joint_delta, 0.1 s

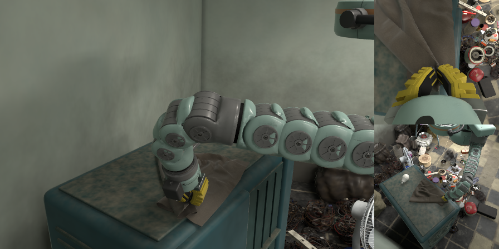R joints 30 32 4 1 -28 -35 -80, 567 -370 37, -37 -28 -89, -61 79 0, 2. Torso joints 582. Camera 867 181 427, -44 -83 -34, -88 47 0

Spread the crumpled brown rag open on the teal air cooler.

R524494487509516493513503
